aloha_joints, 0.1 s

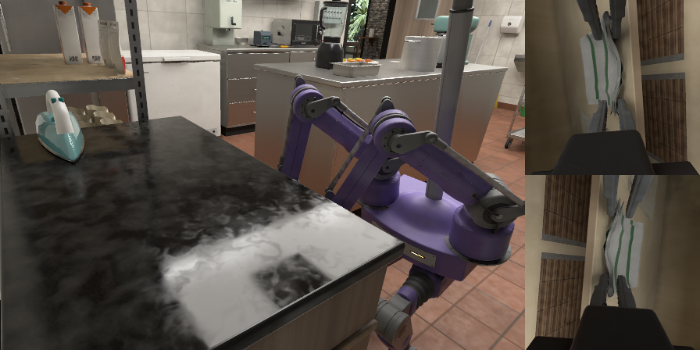R joints 29 43 162 63 48 -156, 484 -325 456, 80 26 -55, 57 0 82, 13. L joints -43 48 150 -56 38 -25, 486 -217 457, 81 -17 -56, -57 1 -82, 15. Torso joints 17. Camera 918 451 1140, -55 -73 -42, -81 58 4
[-0.757, 0.844, 2.622, -0.974, 0.662, -0.434, 0.19, 0.509, 0.751, 2.832, 1.101, 0.843, -2.722, 0.17, 0.017]

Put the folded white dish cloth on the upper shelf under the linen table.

[-0.766, 0.836, 2.638, -0.966, 0.669, -0.429, 0.19, 0.519, 0.742, 2.845, 1.092, 0.858, -2.713, 0.17, 0.017]
